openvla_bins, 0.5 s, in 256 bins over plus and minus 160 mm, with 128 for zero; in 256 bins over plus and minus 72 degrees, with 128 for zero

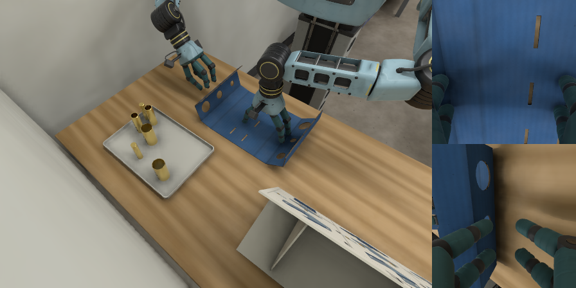R -32 -204 782, 51 76 40, -58 -4 82, 23, tips 19 -19 131, 19 20 131, -19 20 131, -19 -17 130. L 153 -57 728, 8 60 80, -77 -47 43, 112, tips 18 66 131, 19 -66 131, -19 -66 131, -19 66 131. Base. Camera 594, -3 -56 -83

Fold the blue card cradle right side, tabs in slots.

128 129 131 128 128 128 52 128 128 128 128 128 128 128 128 128 128 128 128 128 128 128 128 128 128 255 128 128 128 128 128 128 128 128 128 128 127 129 128 128 128
